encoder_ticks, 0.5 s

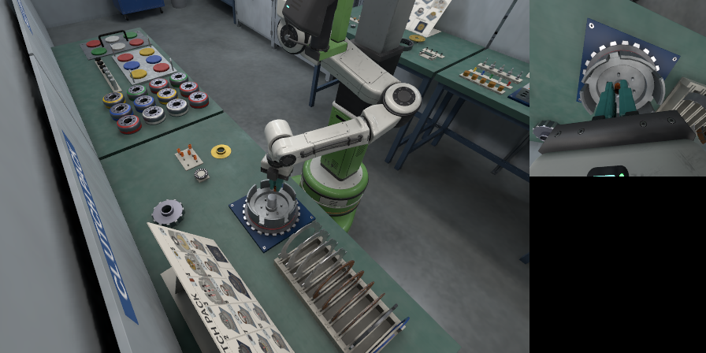R joints -104 78 113 123 -67 -78 -53, 553 199 978, 0 0 -100, -49 87 0, 12. Torso joints 575. Base. Camera 942 669 1721, -39 -53 -75, -81 58 1
860,2934,3334,3453,1286,1158,1442,12,575,0,0,2048

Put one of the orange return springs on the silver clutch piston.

858,2897,3377,3411,1335,1185,1456,0,575,0,0,2048
